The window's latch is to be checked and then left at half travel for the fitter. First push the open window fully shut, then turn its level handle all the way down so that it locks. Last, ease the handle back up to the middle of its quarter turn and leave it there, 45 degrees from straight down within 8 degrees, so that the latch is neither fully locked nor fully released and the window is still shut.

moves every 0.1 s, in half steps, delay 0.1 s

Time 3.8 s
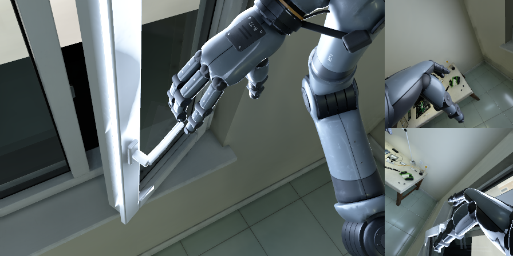C557 R526606328500600500414500449096t517487622i529606624m506607625r482607621e587634363 L542620215500600500587500549096t517513622i529394624m506393625r482393621e629608174

hold
R503504500504496499500t500506502i499494501m500494500r501494500
R504514499508490497500t500511502i499489501m500488500r501488500
R506526498513484494500t500512501i499488501m500488500r501488500e522490503
R507534502521476494500t500512500i499488500m500488500r501489500e534484504
R507538502525472493500t500510500i499488500m500488500r501488500e534480501
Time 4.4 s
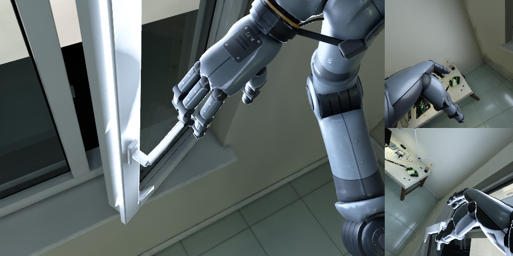C557 R527610329503600508419507442079t517499624i528594625m506595625r483594621e589633363 L542620215500600500587500549096t517513622i529394624m506393625r482393621e629609174

R505540503524472491500t500511500i499489500m500488500r501489500e534478498
R504542505524472491500t500512500i499489500m500488500r501488500e532480495 L502500499
R502542506524472491500t500511500i499488500m500488500r501488500e519488495
R501540507524472491500t500510500i499488500m500488500r501488500e507496499
R501542507524472491500t500509500i499487500m500488500r501488500e512490499
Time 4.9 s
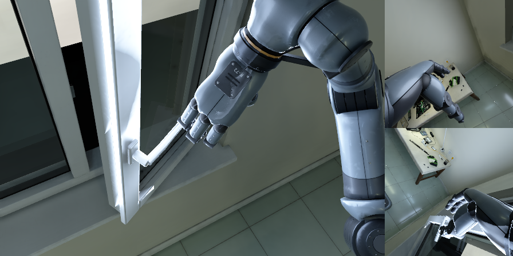C557 R528621331505595532438527427043t517516624i526574625m506576625r485576621e597629363 L542620215500600500587500549096t517513622i529394624m506393625r482393621e629609174

R499542508524472491500t500510500i499487500m500488500r501487500e516488495
R500542510524472491500t500510500i499494500m500489500r501492500
R499540508525472493500t500511500i500495500m500494500r501494500
R499542508525472493500t500503499i500496499m500499499
R499544511524472491500t501513496i499490497m500495498
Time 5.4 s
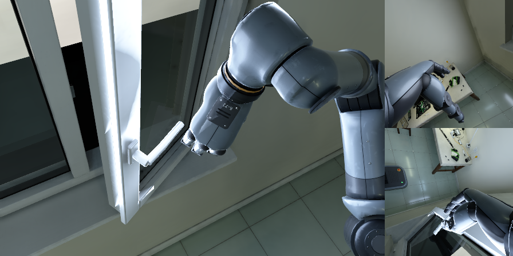C557 R528632334500585553461549422013t517531624i525561625m506560625r486561621e599627362 L542620215500600500587500549096t517513622i529394624m506393625r482393621e629609174

R497542512524472491500t500502500i500498500m500499500
R497542512524472491500t501510498i500496499m500497500
R499542511524472491500t501515494i499493497m500496498
R499542511525472493500t500499500i500502500m500501500
R499544511525472493500t499493503i500506502
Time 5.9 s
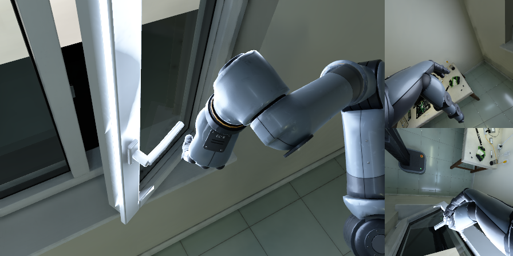C557 R527643338489571570486568428000t517543620i524554623m506556623r486560621e601627363 L542620215500600500587500549096t517513622i529394624m506393625r482393621e629609174

R497544512525472490500
R496542514524472491500m500501501
R497542515524472491500t500499500
R497544515524472491500
R498544514524472491500
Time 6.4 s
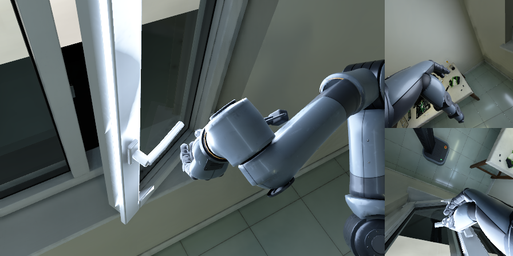C557 R525655342474555580509583446008t517535624i525559625m506559625r486560621e604627363 L542620215500600500587500549096t517513622i529394624m506393625r482393621e629609174

R498542514524472491500e511500501
R498542517525472493500e511498501
R497542515525472493500
R497538512522474493500
R499530511515480493500
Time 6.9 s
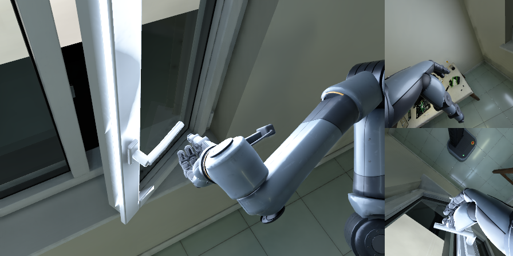C557 R524666347457538581527592471008t517535623i525559625m506559625r486560621e607626363 L542620215500600500587500549096t517513622i529394624m506393625r482393621e629608174

R501516507509488495500
R501506502
hold
hold
R493496521500494500500e515508506
